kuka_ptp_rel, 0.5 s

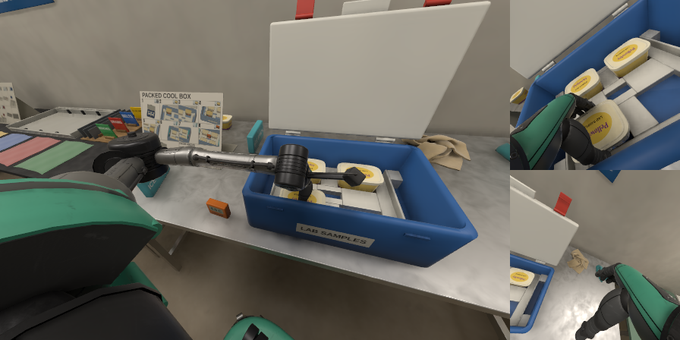R joints 129 35 -67 69 -102 106 -149, 546 -211 1332, 0 0 -100, 100 0 0, 96, tips 15 -12 123, 21 106 124, 4 106 125, -13 107 122, -28 104 102. L joints 75 56 -77 133 41 -92 93, 440 138 898, -1 -9 -100, -95 -31 4, 85, tips 14 1 124, 20 -102 125, 3 -97 126, -13 -97 122, -27 -96 107. Torso joints 229. Base. Head 35 35. Camera 134 50 1287, 58 47 -66, 57 -82 -8

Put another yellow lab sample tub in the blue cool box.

L: PTP_REL {A1 0.30, A2 0.07, A3 0.37, A4 0.12, A5 0.56, A6 -0.30, A7 -0.19}
L: GRIP(86.3)
L: SET_thumb({thumb_x -0.1, thumb_y 0.9, thumb_z 0.0})
L: SET_index({index_x 0.0, index_y -0.9, index_z -0.1})
L: SET_ring({ring_x 0.0, ring_y -1.2, ring_z 0.0})
